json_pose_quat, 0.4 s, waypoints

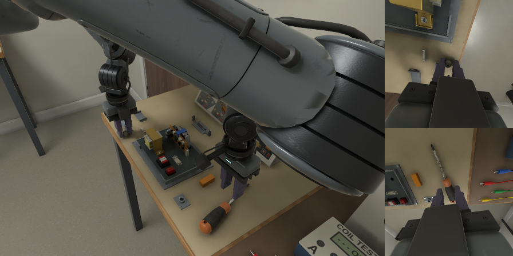R 363 -271 97, 0 0 -100, 9 -100 0, 30. L 257 161 21, 0 -1 -100, -100 1 0, 22. Base. Camera 47 -577 630, 43 65 -63, 84 -55 0
{"right": {"position": [0.363, -0.271, 0.097], "rotation": [0.002, -0.999, -0.043, 0.001], "gripper": 0.030}, "left": {"position": [0.257, 0.161, 0.021], "rotation": [0.003, 0.703, -0.711, 0.002], "gripper": 0.022}, "base": [0.000, 0.000, 0.000]}

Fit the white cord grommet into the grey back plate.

{"right": {"position": [0.362, -0.272, 0.097]}, "left": {"position": [0.256, 0.161, 0.026], "gripper": 0.000}}
